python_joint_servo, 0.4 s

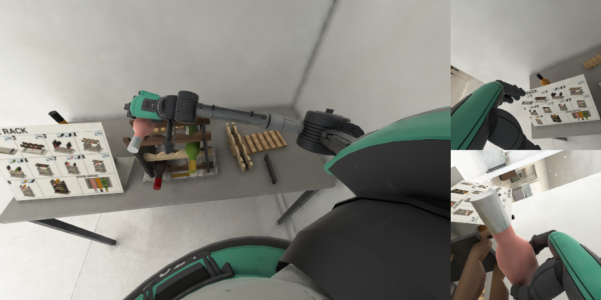R joints 53 36 -64 107 20 -40 9, 564 3 306, 66 4 -75, 40 83 40, 51, tips 16 13 125, 24 78 125, 6 80 125, -11 43 56, -22 42 51. L joints 71 49 -16 97 57 -114 17, 485 356 566, 0 0 -100, -100 0 0, 96, tips 15 12 123, 21 -106 124, 4 -106 125, -13 -107 122, -28 -104 102. Torso joints 365. Base. Head -27 50. Camera 81 -35 657, 55 -29 -78, -45 -89 1
right.servo_j([0.918, 0.631, -1.111, 1.866, 0.353, -0.700, 0.152])
right.gripper.move(0.051)
right.move_thumb(0.016, 0.013, 0.125)
right.move_index(0.024, 0.078, 0.125)
right.move_middle(0.006, 0.080, 0.125)
right.move_ring(-0.011, 0.043, 0.056)
right.move_little(-0.022, 0.042, 0.051)
left.servo_j([1.238, 0.860, -0.275, 1.695, 0.987, -1.991, 0.299])
left.gripper.move(0.096)
left.move_thumb(0.015, 0.012, 0.123)
left.move_index(0.021, -0.106, 0.124)
left.move_middle(0.004, -0.106, 0.125)
left.move_ring(-0.013, -0.107, 0.122)
left.move_little(-0.028, -0.104, 0.102)
torso.move(0.365)
base.move(0.000, 0.000, 0.000)
head.move(-0.470, 0.873)

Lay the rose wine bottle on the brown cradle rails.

right.servo_j([0.971, 0.582, -1.179, 1.778, 0.404, -0.658, 0.070])
right.gripper.move(0.036)
right.move_thumb(0.017, 0.049, 0.115)
right.move_index(0.022, 0.061, 0.122)
right.move_middle(0.006, 0.065, 0.122)
right.move_ring(-0.011, 0.044, 0.055)
left.servo_j([1.230, 0.863, -0.271, 1.701, 0.990, -1.990, 0.302])
torso.move(0.367)
head.move(-0.468, 0.872)
